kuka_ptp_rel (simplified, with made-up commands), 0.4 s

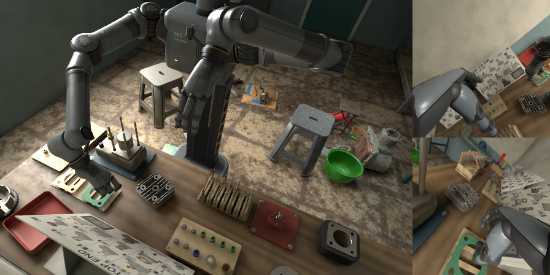R joints 75 37 -86 62 127 -50 -66, 644 -63 39, 0 0 -100, 5 100 0, 18, tips 17 23 107, 26 70 109, 6 44 75, -13 40 67. L joints 87 90 -55 112 -91 82 -135, 505 194 415, 0 0 -100, -100 0 0, 96, tips 17 13 122, 29 -106 123, 6 -107 125, -18 -107 121. Torso joints 685. Base. Camera 946 400 832, -65 -24 -72, -43 90 9

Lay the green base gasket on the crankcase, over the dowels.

R: PTP_REL {A1 -1.16, A2 -2.09, A3 -1.42, A4 -3.10, A5 1.37, A6 1.56, A7 -1.83}
L: PTP_REL {A1 -0.02, A2 0.06, A3 0.01, A4 -0.03, A5 0.05, A6 -0.02, A7 -0.07}
